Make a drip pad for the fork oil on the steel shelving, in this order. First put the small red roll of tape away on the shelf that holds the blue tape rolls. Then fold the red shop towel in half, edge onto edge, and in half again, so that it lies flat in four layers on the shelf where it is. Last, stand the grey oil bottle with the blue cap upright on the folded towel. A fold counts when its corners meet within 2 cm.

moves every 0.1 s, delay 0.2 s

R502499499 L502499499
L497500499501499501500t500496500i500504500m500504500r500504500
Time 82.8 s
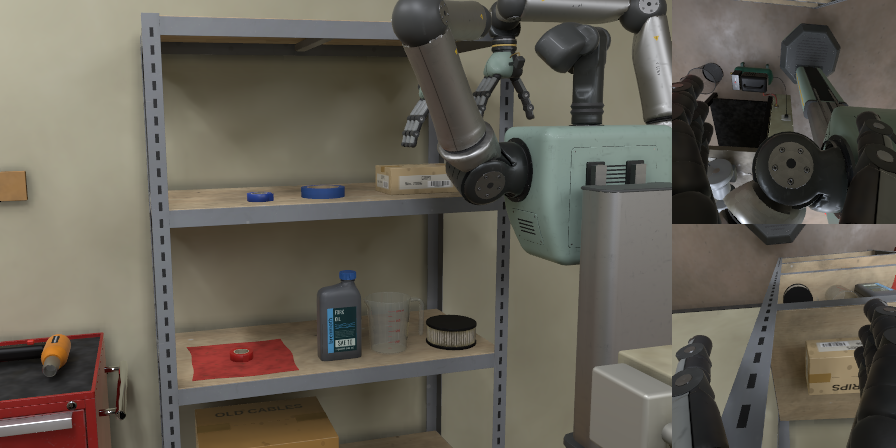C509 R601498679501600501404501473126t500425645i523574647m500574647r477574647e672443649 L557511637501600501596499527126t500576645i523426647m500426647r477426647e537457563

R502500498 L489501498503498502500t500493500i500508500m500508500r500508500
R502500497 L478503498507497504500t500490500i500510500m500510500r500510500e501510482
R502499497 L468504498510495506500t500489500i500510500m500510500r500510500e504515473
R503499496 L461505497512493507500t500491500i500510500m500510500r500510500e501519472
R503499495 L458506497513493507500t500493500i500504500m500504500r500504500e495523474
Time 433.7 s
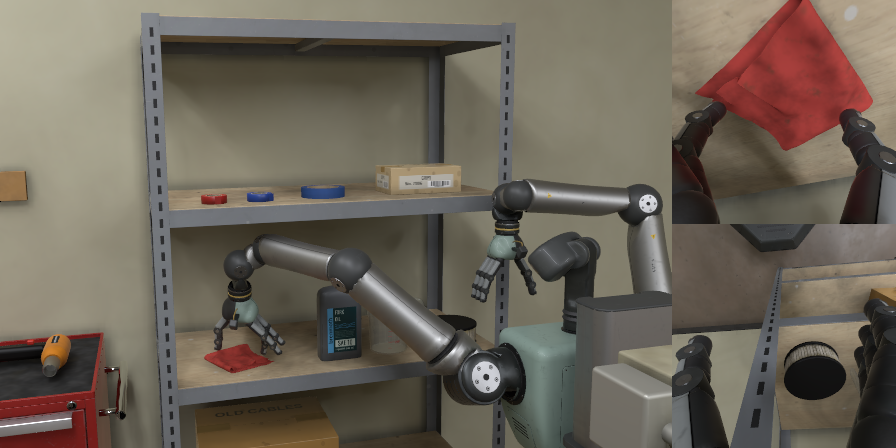C509 R604609672501600501404501473126t500425645i523574647m500574647r477574647e677552650 L435643679494596526401491512104t500562647i523396628m500440648r477398630e507581616

Lt500505499m500495500
L501499499t500505499m500495500
L501501499t500505499m500495499
L502504499t500505499m500495499
L502506499t500505499
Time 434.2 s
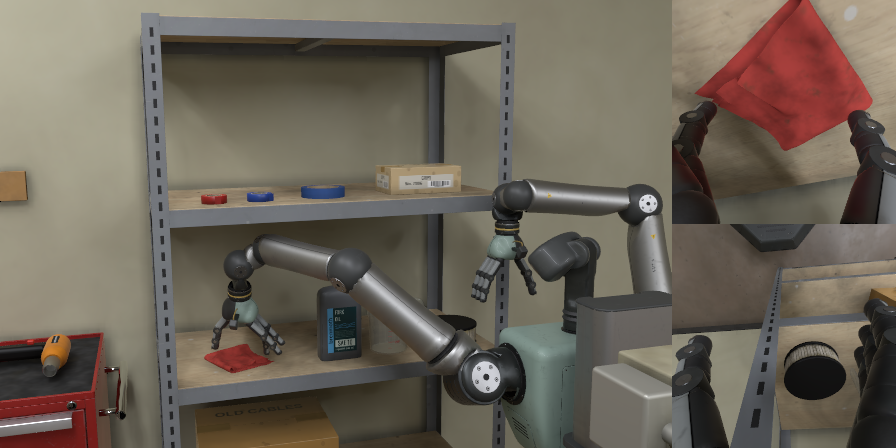C509 R604609672501600501404501473126t500425645i523574647m500574647r477574647e677552650 L435644679494596526401491512119t500569646i523396628m500432647r477398630e507581616

L502506500
L502505500
L502505499
L502505499
L502505499
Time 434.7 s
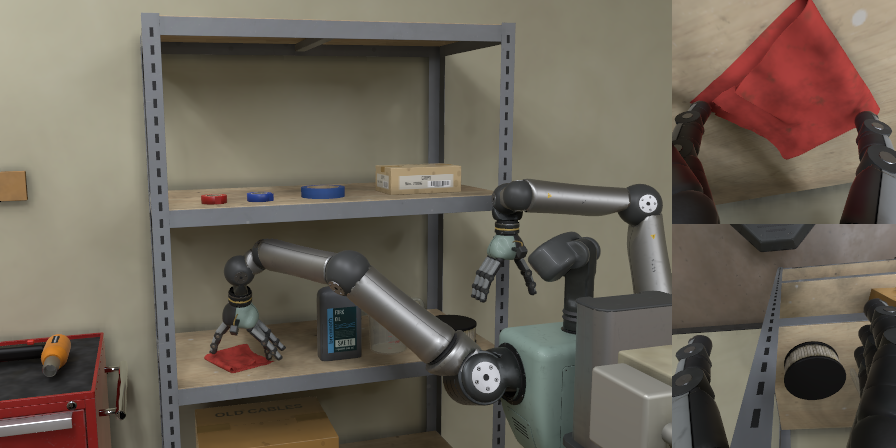C509 R604609672501600501404501473126t500425645i523574647m500574647r477574647e677552650 L435648679494596526401491512126t500574645i523396628m500428647r477398630e505582614

hold
L501500499
hold
hold
L501500499
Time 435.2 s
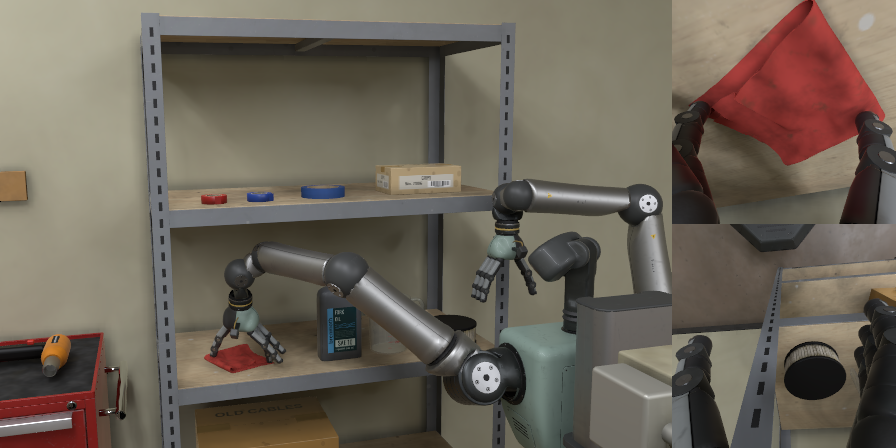C509 R604608672501600501404501473126t500425645i523574647m500574647r477574647e677552650 L435649679494596526401491512126t500575645i523396628m500427646r477398630e505583614

L501501499499500500500
L501502499
L501502500500500499500
hold
L501501499
hold
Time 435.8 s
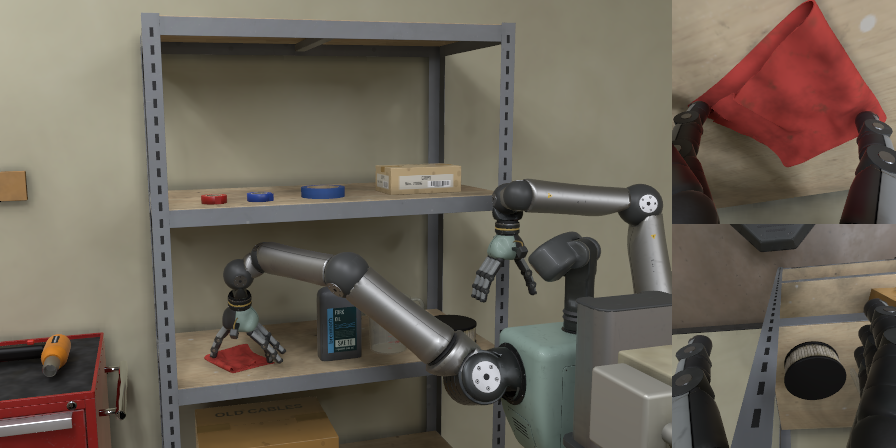C509 R604609672501600501404501473126t500425645i523574647m500574647r477574647e677552650 L435650680496597525401493512126t500575645i523396628m500427646r477398630e504584615

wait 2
Lt500500499
hold
Lt500500499
Lt500498499
hold
Lt500497500
Lt500496501
Lt500495501
hold
Lt500496500
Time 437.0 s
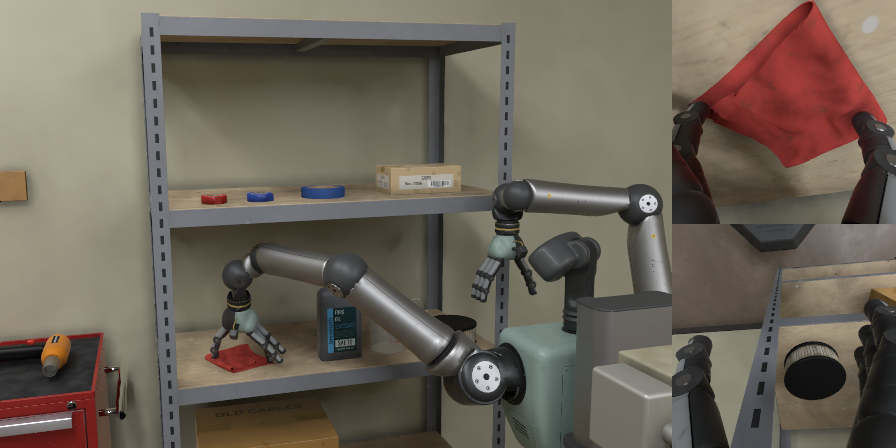C509 R604609672501600501404501473126t500425645i523574647m500574647r477574647e677552650 L435650679497597525401493512124t500568645i523396628m500427646r477398630e504584615

Lt500496500
Lt500496500
Lt500496500
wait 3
Lt500505502
hold
Lt500505501
Lt500507499
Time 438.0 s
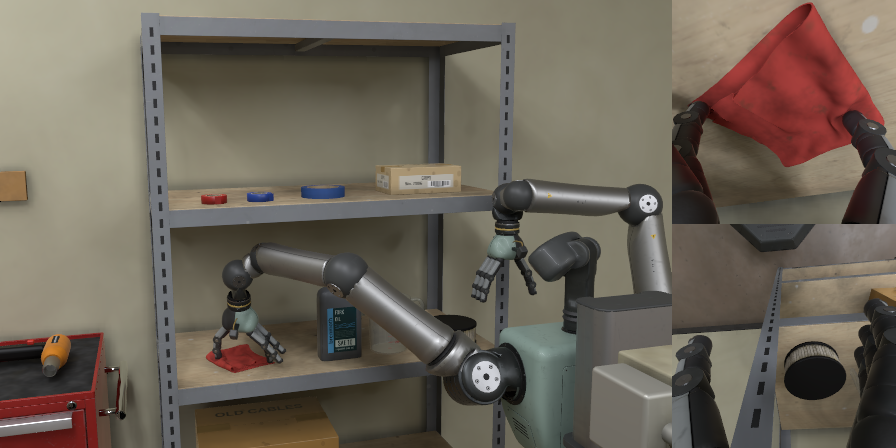C509 R604609672501600501404501473126t500425645i523574647m500574647r477574647e677552650 L435650679497597525401493512121t500565646i523396628m500427646r477398630e504584615

Lt500507499
hold
hold
hold
hold
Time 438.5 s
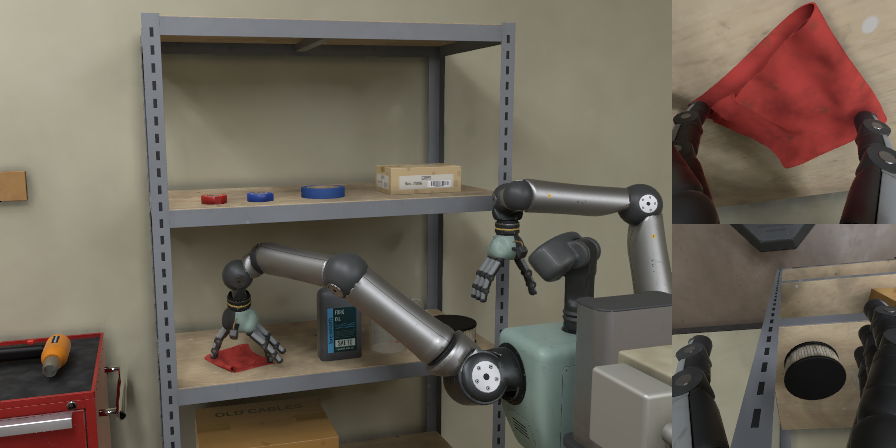C509 R604609672501600501404501473126t500425645i523574647m500574647r477574647e677552650 L435650679497597525401493512126t500574645i523396628m500427646r477398630e504584615

hold
L501497499
L501494499
L501490500
L501488500
L502488499
L502489499
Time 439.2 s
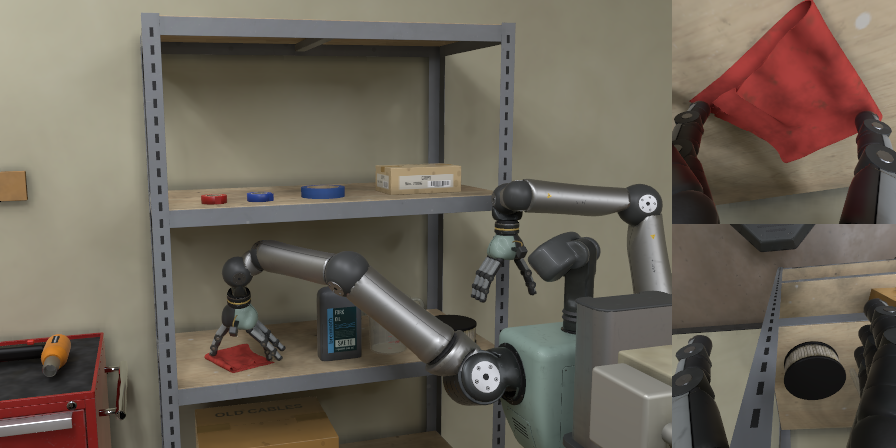C509 R604608672501600501404501473126t500425645i523574647m500574647r477574647e677552650 L435647680496597525401493512126t500575645i523396628m500427646r477398630e506582616

L501492499
hold
hold
hold
Lt500499499m500503500
Lt500499500m500509502
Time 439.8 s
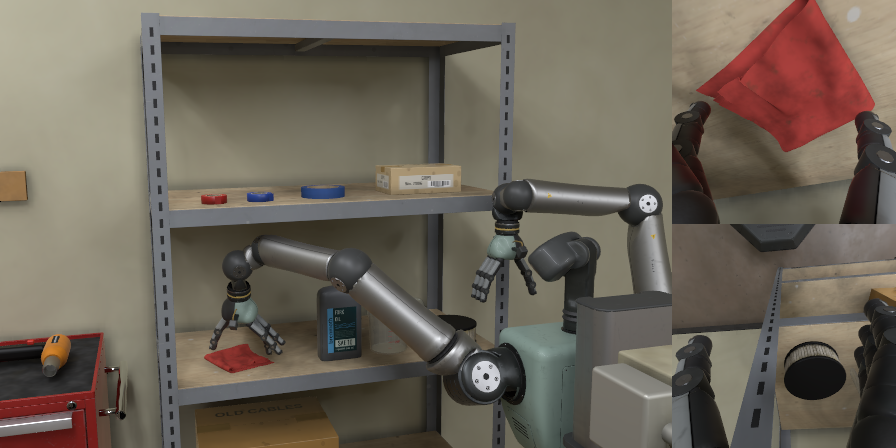C509 R604609672501600501404501473126t500425645i523574647m500574647r477574647e677552650 L435644679496597525401492512126t500575645i523396628m500427646r477398630e507582617

Lt500496501m500509502
Lt500494502m500509502
Lm500507501
Lt500495501m500506500
Lt500496501m500505500
Lt500496500m500505499
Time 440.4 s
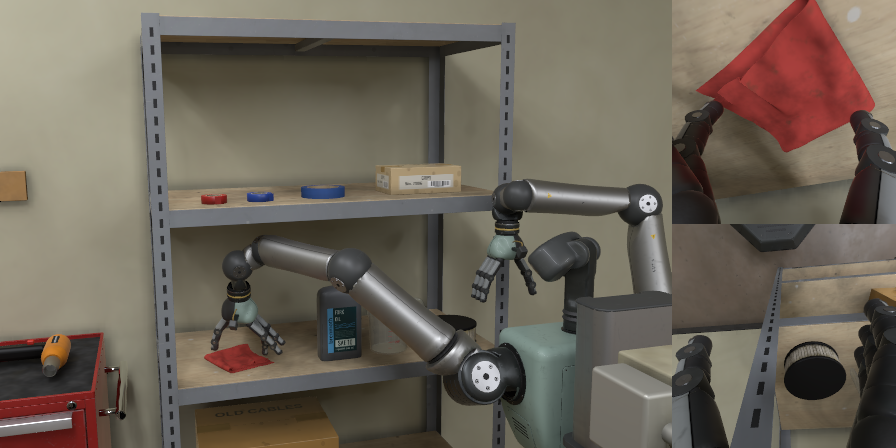C509 R604609672501600501404501473126t500425645i523574647m500574647r477574647e677552650 L435644679496597525401492512111t500569647i523396628m500440649r477398630e507582617

Lt500495500m500505499
Lt500495500m500505499
Lt500494500m500506499
Lt500493500m500506499
Lt500493500
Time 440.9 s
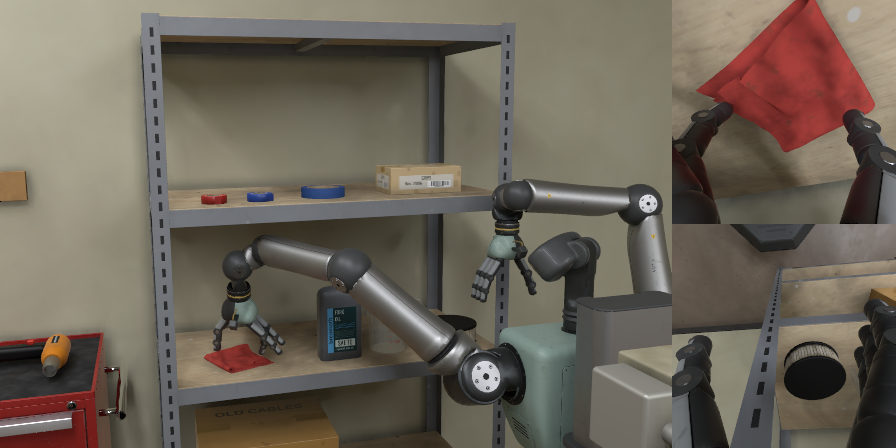C509 R604609672501600501404501473126t500425645i523574647m500574647r477574647e677552650 L435644679496597525401492512096t500562647i523396628m500448648r477398630e507582617

L503499498500498500500t500493500
L505499497499495500500t500493499
L506500496499493501500t500492499m500501500
L507499496499491501500t500492499
L507499496500491500500t500492498e497502494
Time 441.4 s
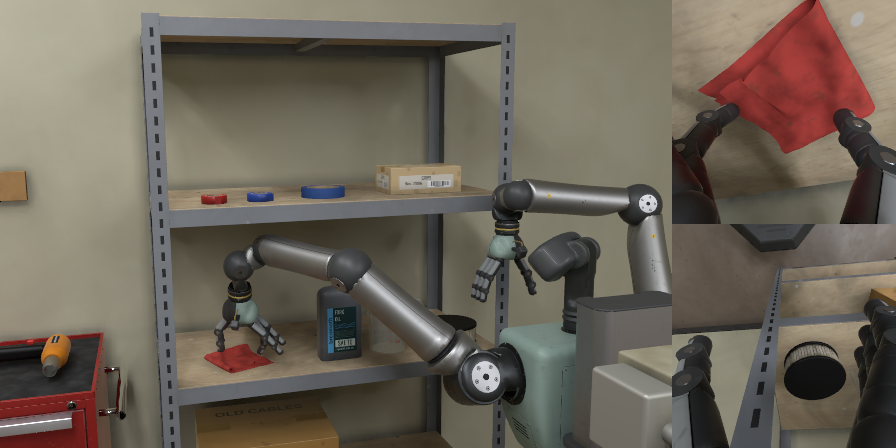C509 R604609672501600501404501473126t500425645i523574647m500574647r477574647e677552650 L436644679495597524401493509082t500553647i523396628m500453647r477398630e507581616

L507500496500491500500
L507500496499491500500
L507500496499492500500
L507499496499492500500
L507500495499491500500
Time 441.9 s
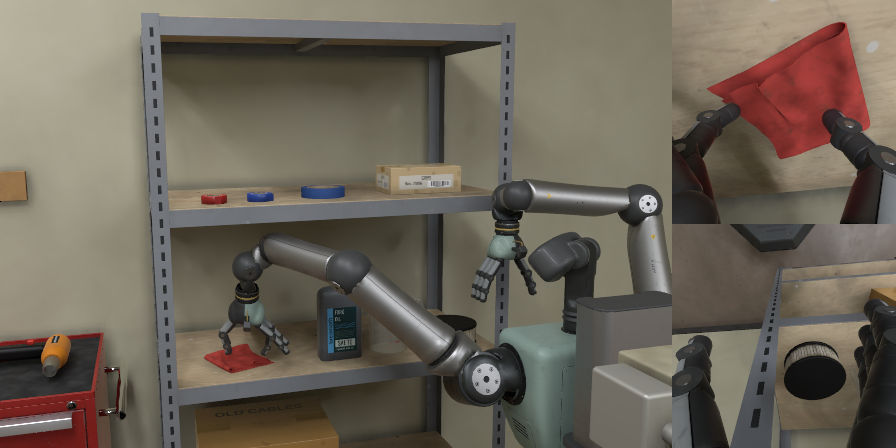C509 R604608672501600501404501473126t500425645i523574647m500574647r477574647e676553650 L438645677490597522401492492072t500543645i523396628m500454647r477398630e506581611

L507500496499491500500
L507500496499492500500
L506500496500491500500
L506500495500492500500
L506503496499493499500
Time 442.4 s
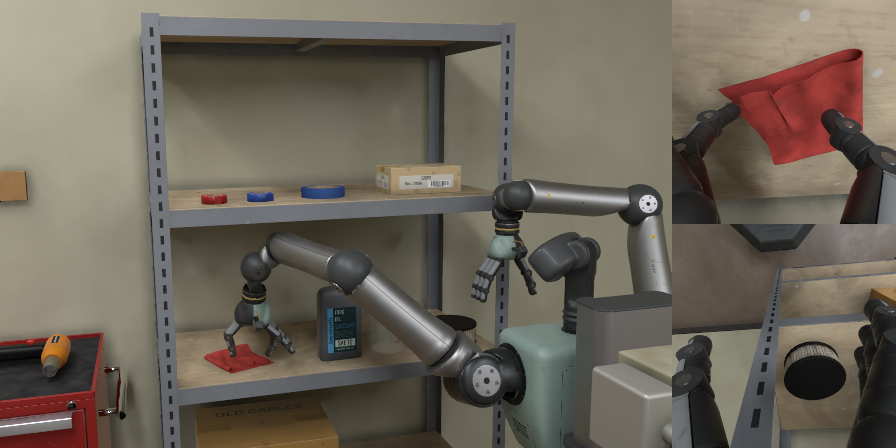C509 R604609672501600501404501473126t500425645i523574647m500574647r477574647e677553650 L442646675487597519404492474071t500543645i523396628m500454647r477398630e506580607

L504506498499495500500
L503509499
L502509499
hold
L501501499
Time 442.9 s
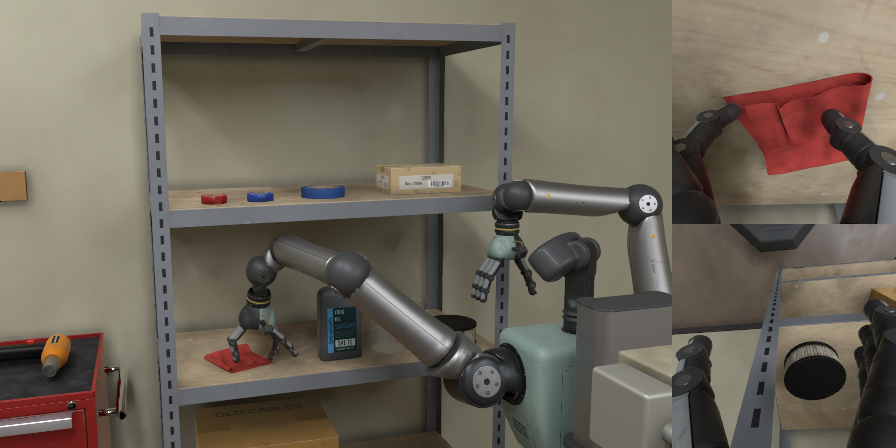C509 R604609672501600501404501473126t500425645i523574647m500574647r477574647e676553650 L443649674485598517407492465071t500543645i523396628m500454647r477398630e505582604

L501501499500500500500
hold
hold
L501502499500500500500m500499501
L500502499500500499500m500498501
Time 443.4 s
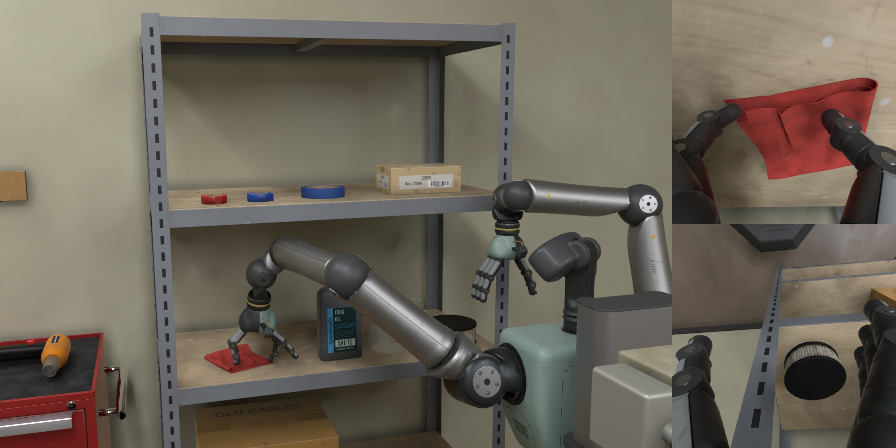C509 R604609672501600501404501473126t500425645i523574647m500574647r477574647e676553650 L443650674486598517407493465071t500543645i523396628m500454646r477398630e505582604

L500502499
L501502499500500500500m500497501
hold
Lm500497500
Lt500510500m500496500
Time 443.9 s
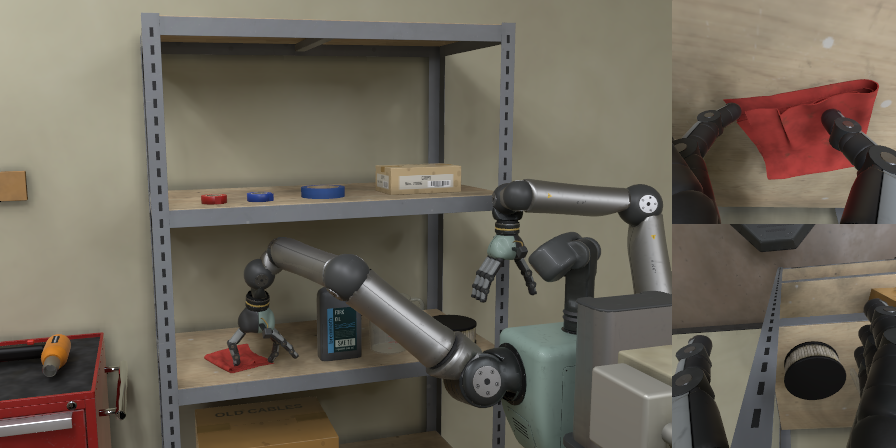C509 R604609672501600501404501473126t500425645i523574647m500574647r477574647e676553650 L443650673488598518407495465071t500543645i523396628m500455647r477398630e504582604

Lt500513500
Lt500513500m500496500
Lt500510500
Lt500509500m500495500
Lt500508500
Lt500506500
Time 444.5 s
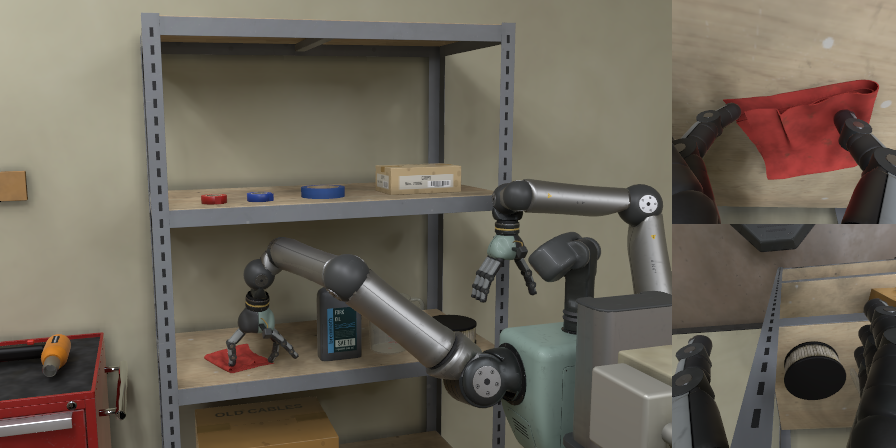C509 R604609672501600501404501473126t500425645i523574647m500574647r477574647e676553650 L443650673488598518407495465085t500557645i523396628m500454646r477398630e504582604

hold
Lm500495501
hold
Lt500500499
Lt500499500
hold
L501501500
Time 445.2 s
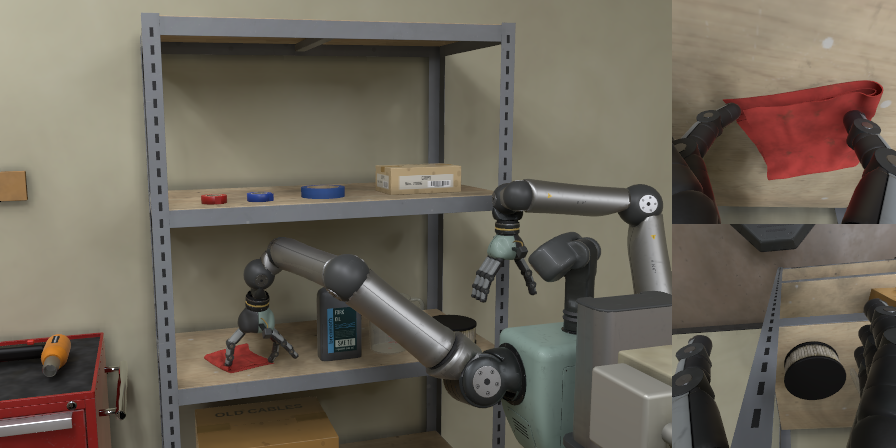C509 R604608672501600501404501473126t500425645i523574647m500574647r477574647e676553650 L443650673488598518407495465091t500563645i523396628m500454647r477398630e504582604

L501497500
L501493500
L502491501500503500500m500500499
L503492502500506499500m500503500
L502495502500507499500m500504500
L502496503501507499500m500503500
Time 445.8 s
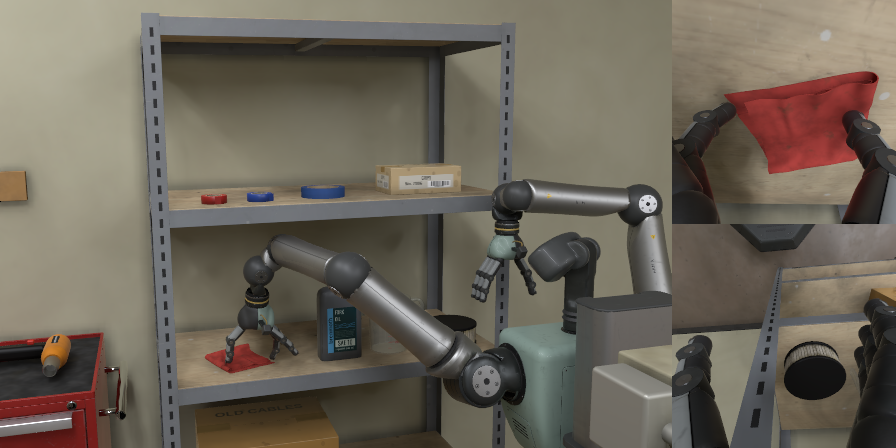C509 R604609672501600501404501473126t500425645i523574647m500574647r477574647e676553650 L444648674489598518405495468094t500562645i523396628m500451647r477398630e505581606

L502496503501507499500
L502496503500507498500
L502496503500507498500
L502497504501507499500
L502497503501506499500
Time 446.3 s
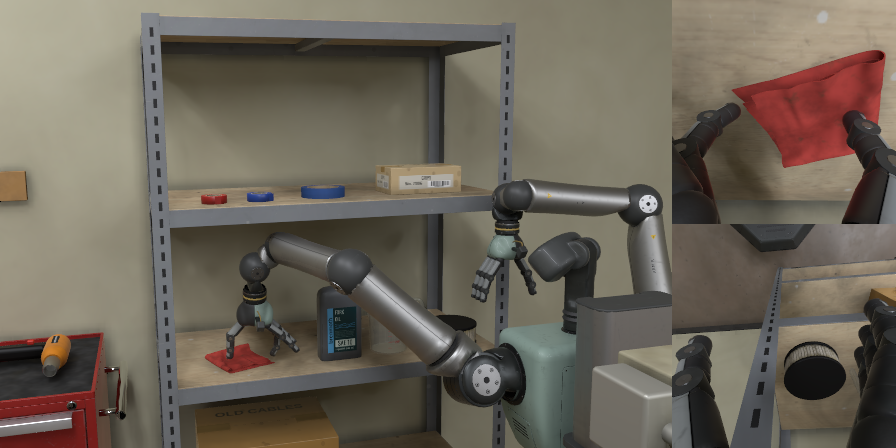C509 R604608671501600501404501473126t500425645i523574647m500574647r477574647e676553650 L444646676494598520402498481091t500563645i523396628m500454647r477398630e506580610

L502497502500505498500
L502497501500503499500
hold
hold
hold
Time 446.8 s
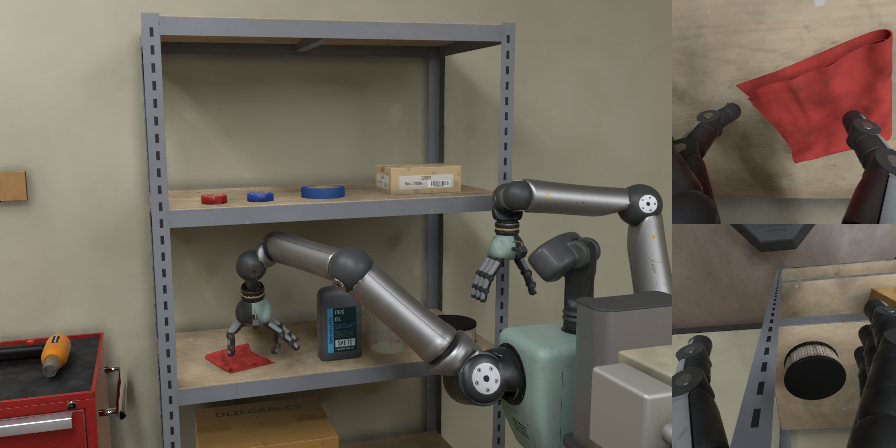C509 R604609672501600501404501473126t500425645i523574647m500574647r477574647e676553650 L445645678498598520401500490091t500563645i523396628m500454647r477398630e507580614

L501499500502498501500
L500499501504495502500
L500498501506493502500
L499497502507491503500
L499497503508489504500
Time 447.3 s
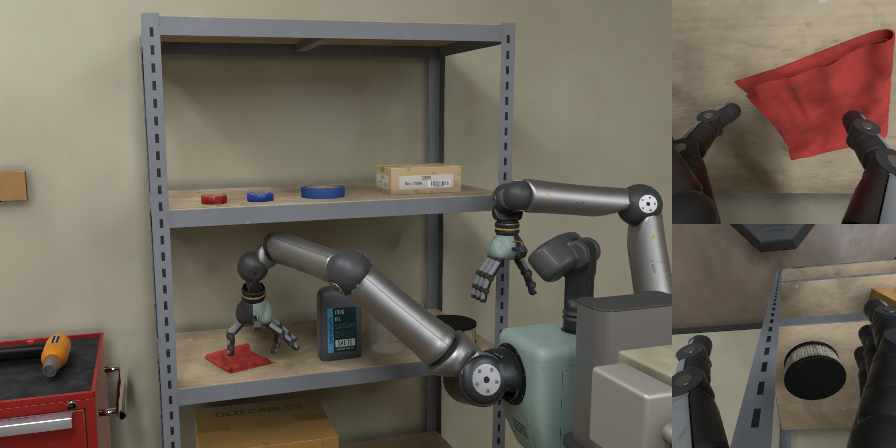C509 R604609672501600501404501473126t500425645i523574647m500574647r477574647e677553650 L444645678495597526401499483091t500563645i523396628m500454647r477398630e505581607

L499497503509489504500
L499497503509489503500
L499498503508489503500
L499498503508489504500
L499497503509489504500
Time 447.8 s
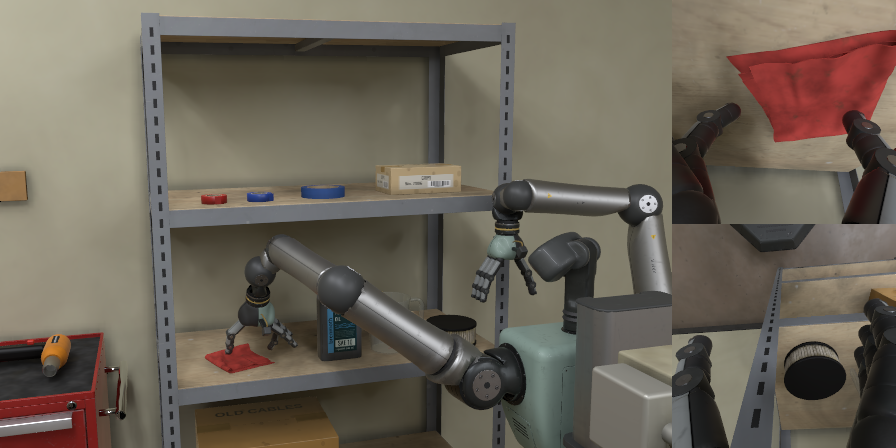C509 R604608671501600501404501473126t500425645i523574647m500574647r477574647e677553650 L442644680482591538407498462091t500563645i523396628m500454647r477398630e501588593

L499497503509489504500
L499497503508489504500
L499498503508489503500
L499498503509489503500e492519488
L499498503509489504500
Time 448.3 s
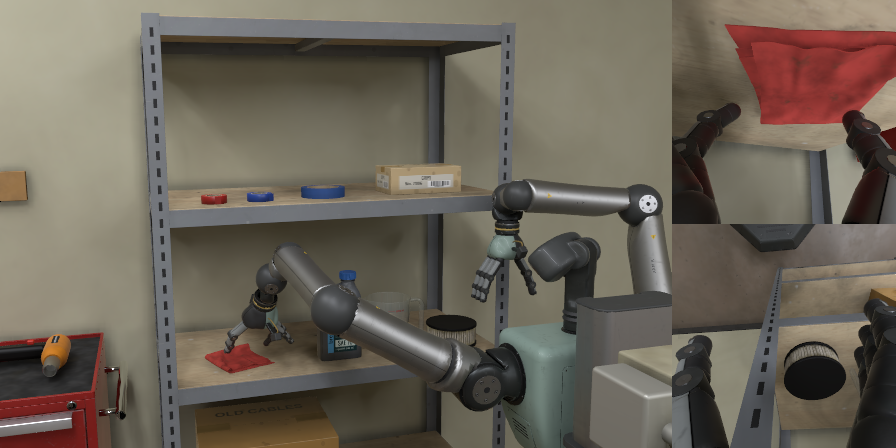C509 R604608672501600501404501473126t500425645i523574647m500574647r477574647e677553650 L441643682468583546417499445091t500563645i523396628m500454647r477398630e498594585

L500497503508489504500
L501497502509489504500
L503495500509491504500
L509492491508498503500e502512479
L515489483506504502500e510504468
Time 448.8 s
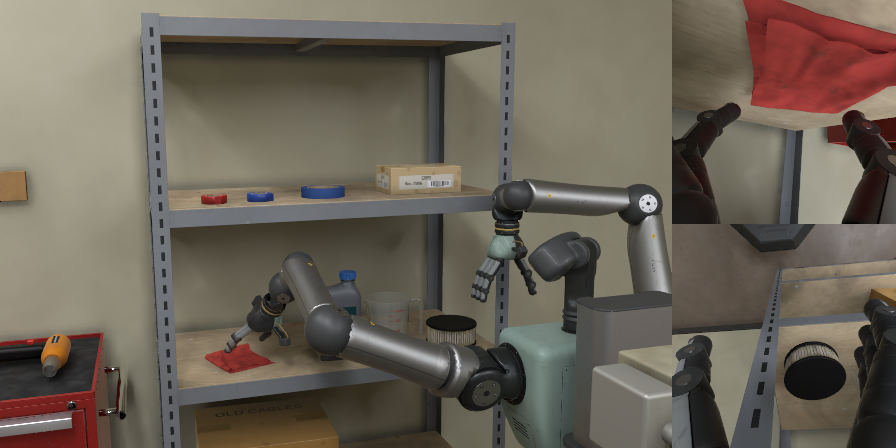C509 R604609672501600501404501473126t500425645i523574647m500574647r477574647e677552650 L439642684453572551430505429091t500563645i523396628m500454647r477398630e495603579

L518487478506507501500e514503464
L521486475505510501500
L523485472505512501500
L525484470505513501500
L526483468506514502500
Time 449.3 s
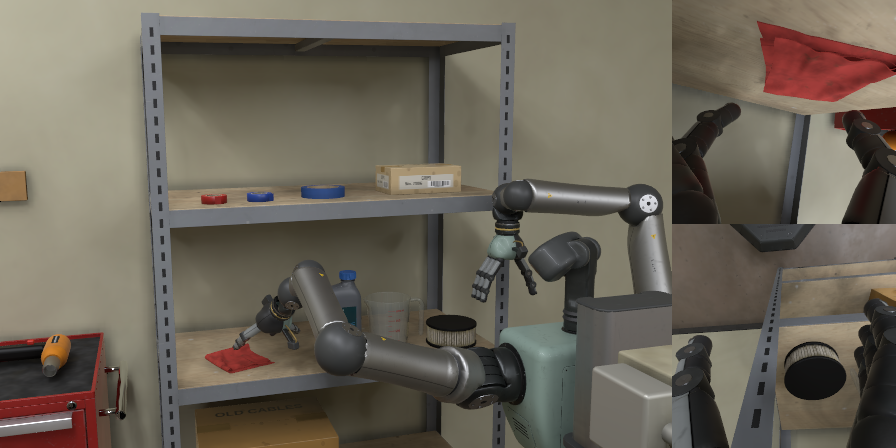C509 R604609672501600501404501473126t500425645i523574647m500574647r477574647e677552650 L449635672458563565421511439091t500563645i523396628m500454647r477398630e502608557

L527483467506514502500
L526483468505514501500
L523485473505512501500
L517488480504510501500
L510493488502506500500
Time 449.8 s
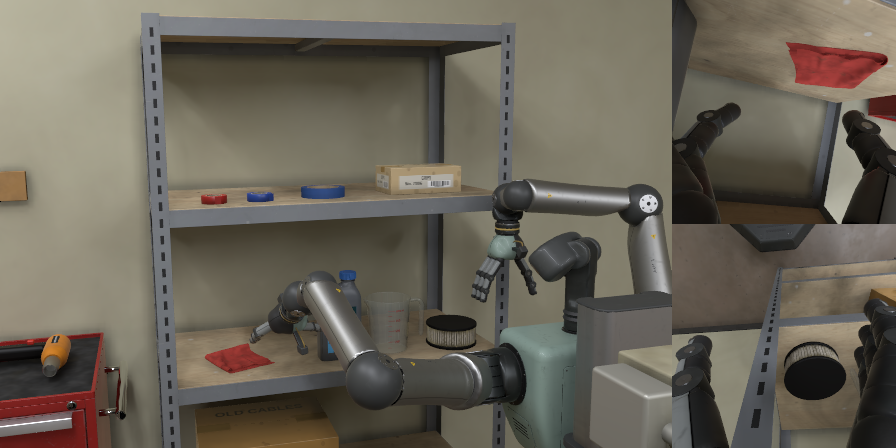C509 R604608671501600501404501473126t500425645i523574647m500574647r477574647e676552650 L463627656474554580409513462091t500563645i523396628m500454647r477398630e517616537

L504496495
hold
hold
hold
Lt500501500i500502502m500498500r500501500
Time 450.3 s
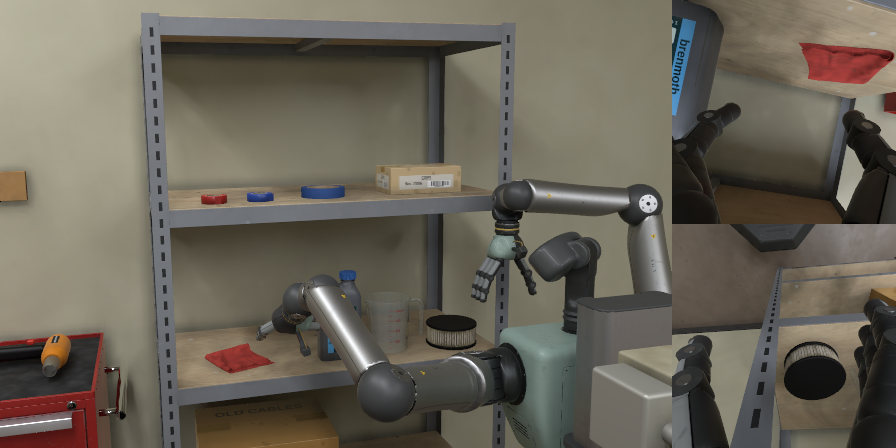C509 R604609672501600501404501473126t500425645i523574647m500574647r477574647e676552650 L465625653479553582407514467091t500563645i523396628m500454647r477398630e519617535

Lt500504501i500509508m500491502r500507506
Lt500509501i500519514m500483502r500517512
Lt500509500i500525515m500482500r500518511
Lt500506500i500521511m500482498r500519509
Lt500506499i500513506r500510504
Lt500504499r500505501
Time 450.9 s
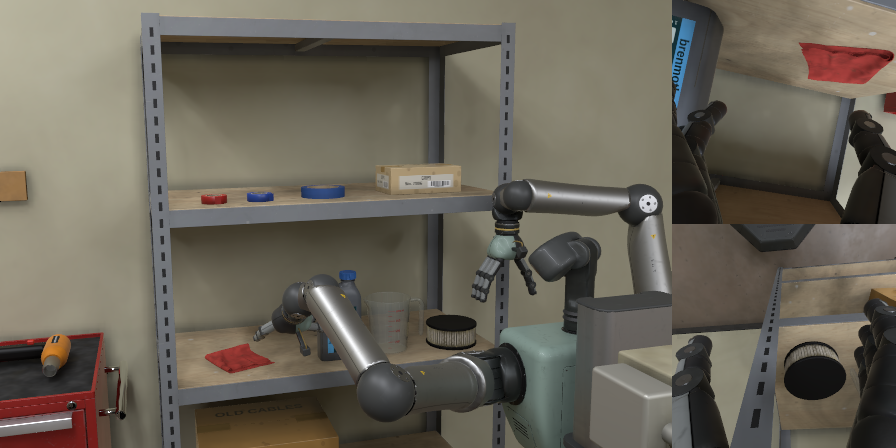C509 R604609672501600501404501473126t500425645i523574647m500574647r477574647e676552650 L465625653479553582407514467114t500570646i523413641m500438649r477415643e519617535

Li500502501
Lm500499500
L506498499500502501500
L514497499501505503500
L524496499502508506500
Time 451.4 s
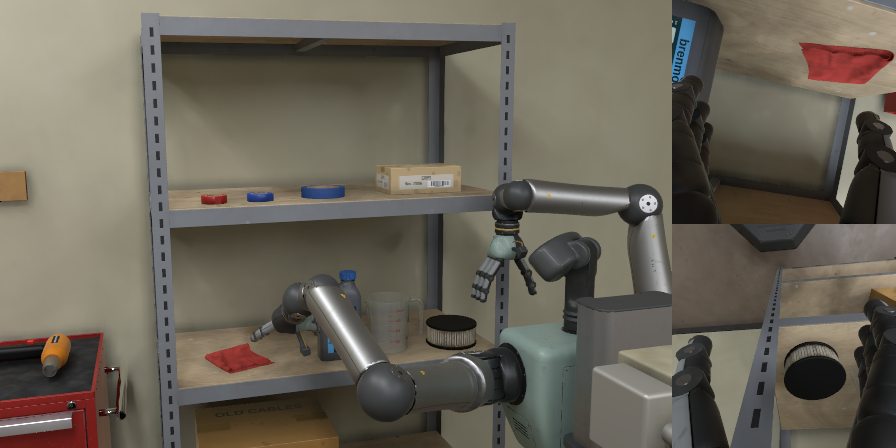C509 R604609672501600501404501473126t500425645i523574647m500574647r477574647e676552650 L465625653479553582407514467126t500575645i523426646m500426647r477426647e519617535

L533495499503511508500
L540495504504512507500
L545496511504512507500
L544497519502510505500
L540498526502506502500
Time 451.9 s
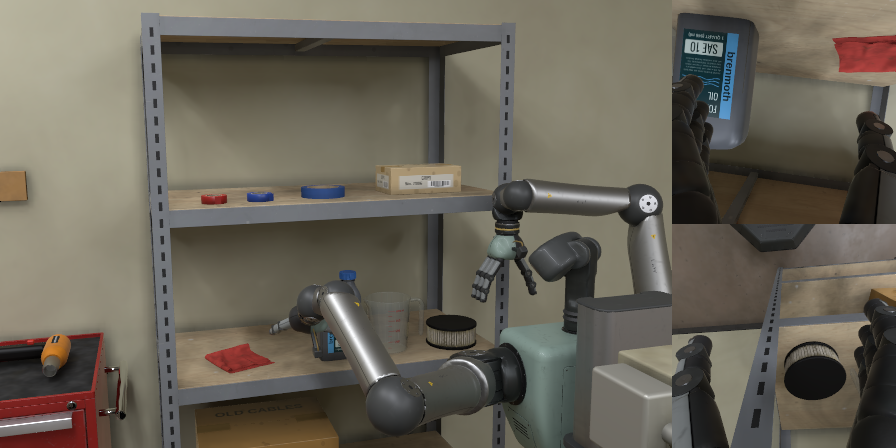C509 R604608671501600501404501473126t500425645i523574647m500574647r477574647e676552650 L482623655488546588401504485126t500576645i523426646m500426647r477426647e523624530

L533500526501503501500
L524499520501502500500
L514499511
hold
L502499500
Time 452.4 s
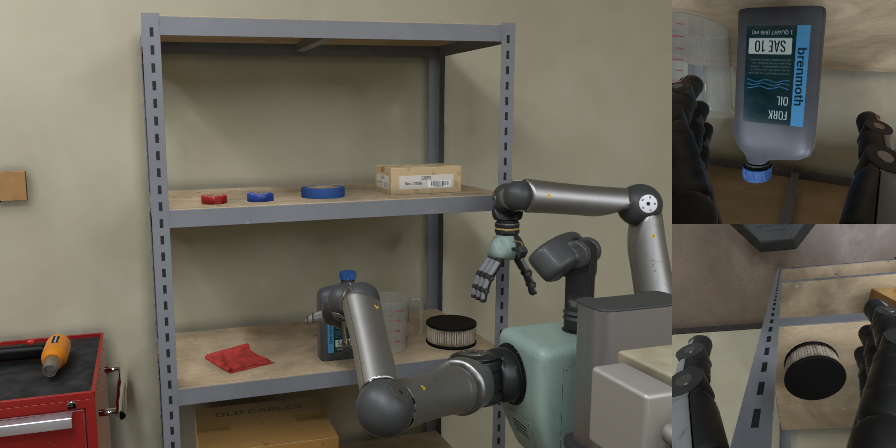C509 R604609672501600501404501473126t500425645i523574647m500574647r477574647e676552650 L499623667494544590400501493126t500576645i523426646m500426647r477426647e517624535

hold
hold
L501501504500498500500
L502505511500495500500
L502509519500492501500
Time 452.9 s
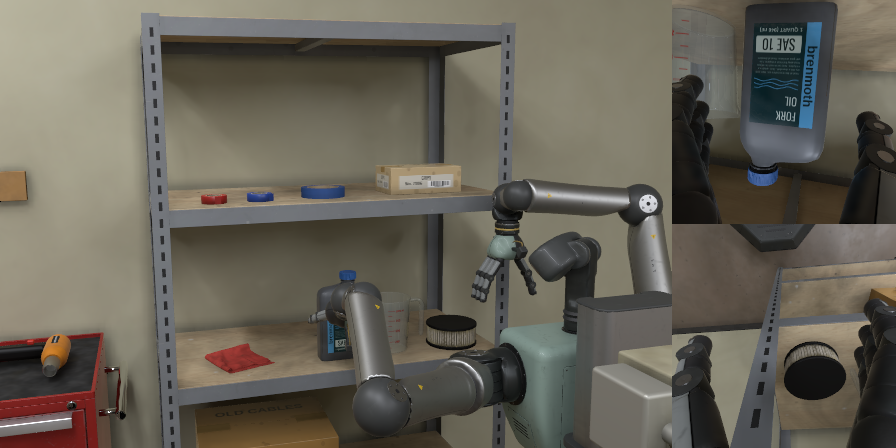C509 R604609671501600501404501473126t500425645i523574647m500574647r477574647e676552650 L500623668493544590400501492126t500576645i523426646m500426647r477426647e516623535

L502511524500490501500
L501512525500492500500
L499510523501495500500
L498508519
L498507515
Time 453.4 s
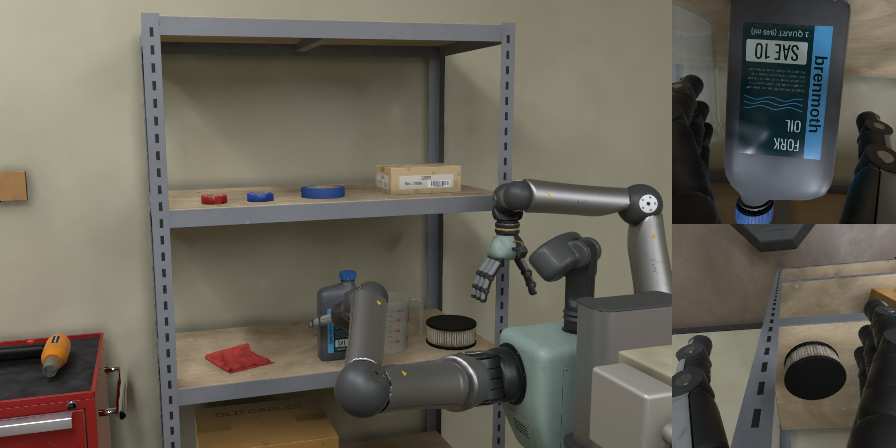C509 R604609672501600501404501473126t500425645i523574647m500574647r477574647e676552650 L499630681481544588402501478126t500576645i523426646m500426647r477426647e507619546

L499505510
L500501505
hold
hold
Lt500499500i500501500
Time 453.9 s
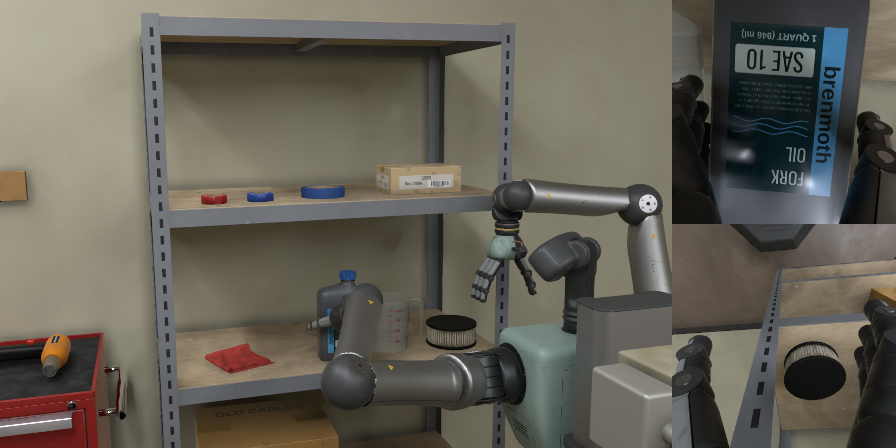C509 R604609672501600501404501473126t500425645i523574647m500574647r477574647e676552650 L498632686480544588402501478126t500576645i523426646m500426647r477426647e503619551

Lt500496500i500504500m500504500
Lt500493500i500508500m500507500
Lt500490500i500510500m500509500
Lt500489500i500510500m500510500
Lt500491500i500510500m500510500
Li500499500m500503499
Lt500498502i500503501m500501500r500505501
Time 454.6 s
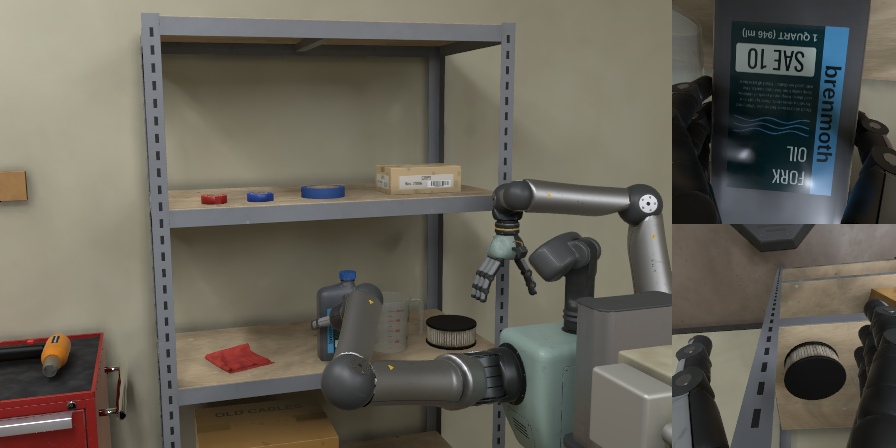C509 R604609672501600501404501473126t500425645i523574647m500574647r477574647e676552650 L498632686480543588402501478109t500564645i523437646m500438647r477426647e503619551

Lt500486504i500509502m500507502r500510503
Lt500474504i500517502m500514503r500515504
Lt500472502m500515502r500511503
Lt500471501i500519502m500517502r500510502
hold
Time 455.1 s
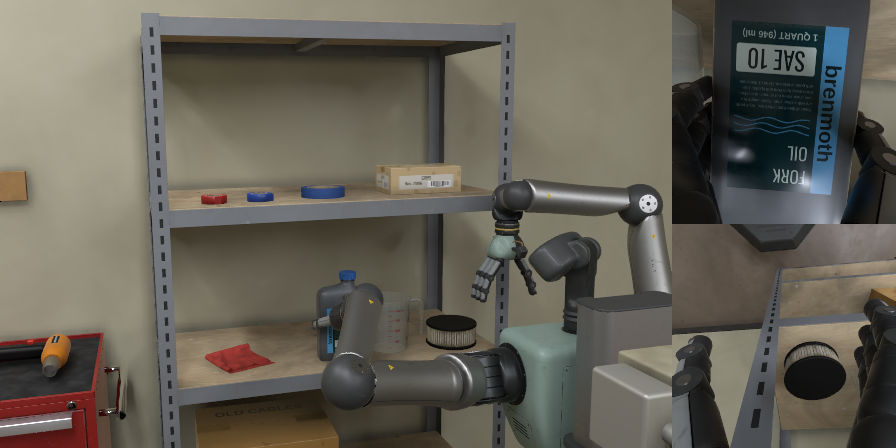C509 R604609672501600501404501473126t500425645i523574647m500574647r477574647e676552650 L498632686480543588402500478107t500563646i523438647m500438647r477433648e503619551

Lr500508502
hold
hold
hold
hold
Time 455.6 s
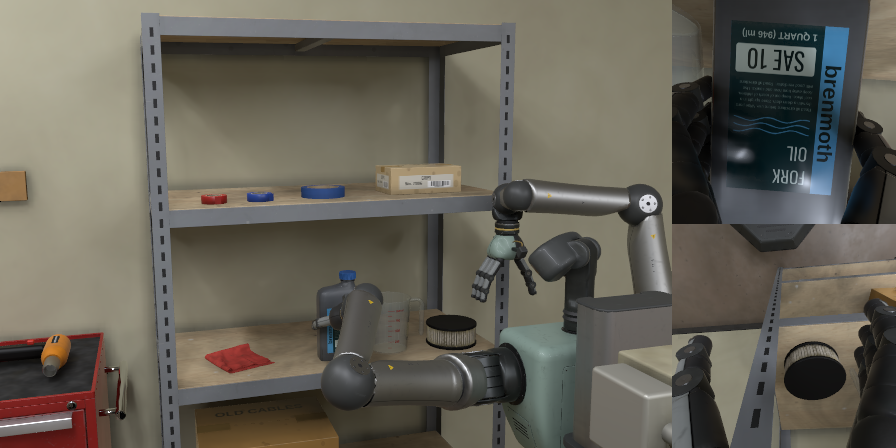C509 R604609672501600501404501473126t500425645i523574647m500574647r477574647e676552650 L498632686480543588402501478107t500563646i523438647m500438647r477434648e503619551

hold
hold
hold
L502494499
L501486499
L497477499
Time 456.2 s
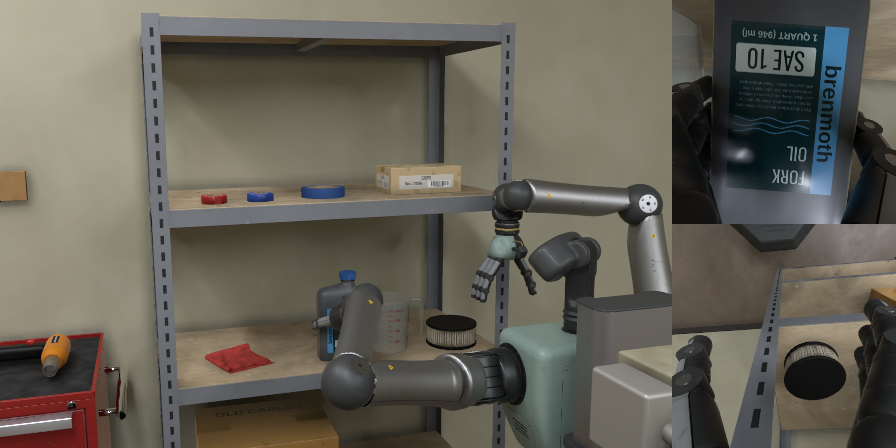C509 R604609672501600501404501473126t500425645i523574647m500574647r477574647e676552650 L498632686480544588402501478107t500563646i523438647m500438647r477434648e503619551

L492472498500498500500
L481475497500496500500
L467484497500494500500t500473502m500518502r500506502
L459493496501493500500
L456495496501492501500
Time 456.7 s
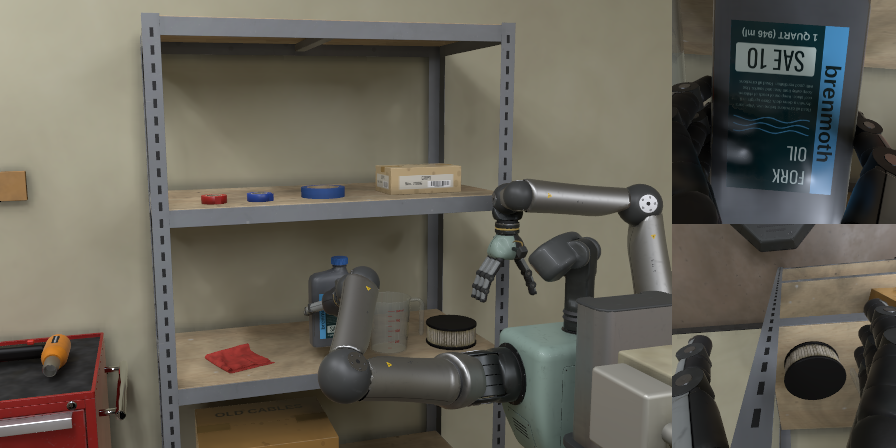C509 R604608672501600501404501473126t500425645i523574647m500574647r477574647e676552650 L491622685477544587403501474107t500563646i523438647m500438647r477434648e502617554

L457496496500492501500
L458496496500492500500
L457495496501492500500
L457496495501492501500
L456496495500491501500
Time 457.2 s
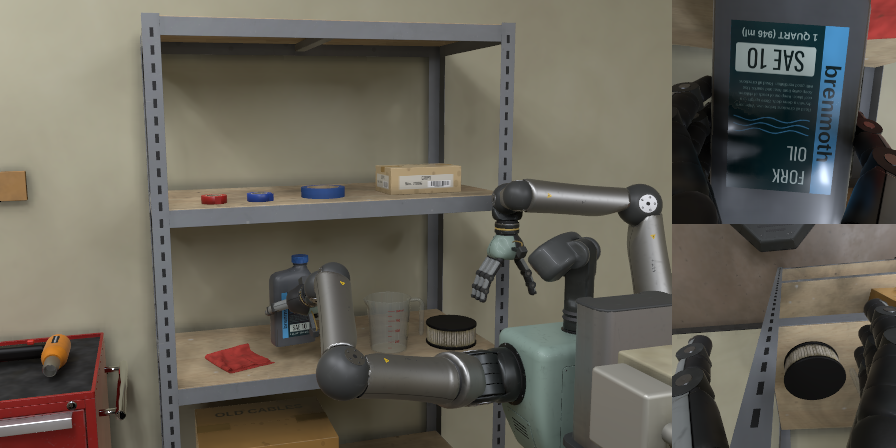C509 R604609672501600501404501473126t500425645i523574647m500574647r477574647e677552650 L463621683464544582409501459107t500563646i523438647m500438647r477433648e501616556

L456495496500491500500
L458496496501492500500
L459498496501493501500
L469502497500494501500
L483509498
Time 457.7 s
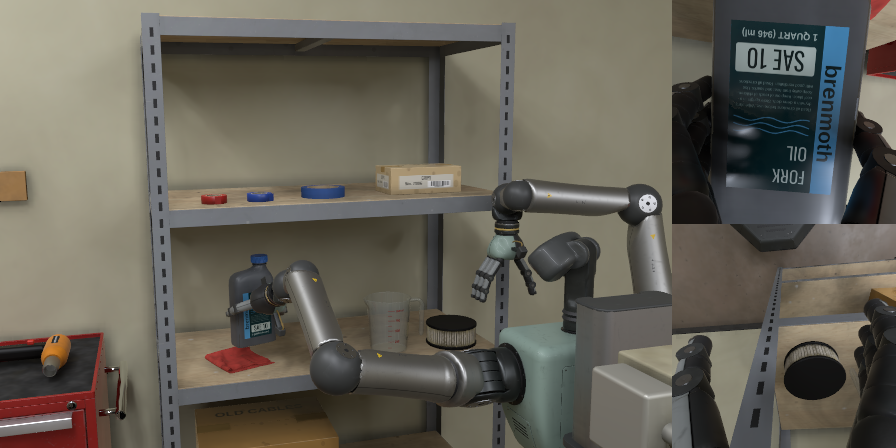C509 R604609672501600501404501473126t500425645i523574647m500574647r477574647e677552650 L438620681452544576416501446107t500563646i523438647m500438647r477433648e497616561

L496508498
L501501498501499500500
hold
hold
L502499499
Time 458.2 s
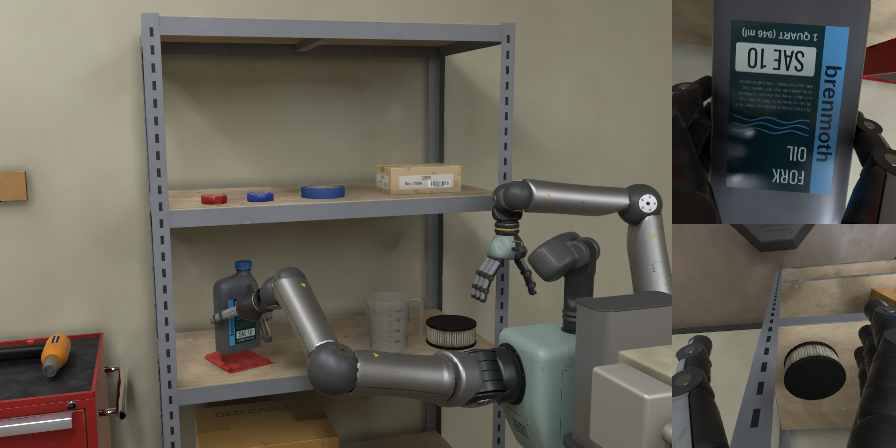C509 R604608672501600501404501473126t500425645i523574647m500574647r477574647e677552650 L433624681449544574418501443107t500563646i523438647m500438647r477433648e497616562

L502503499
L502507499
L502510499i500520502r500505501
L502509499
L502507499
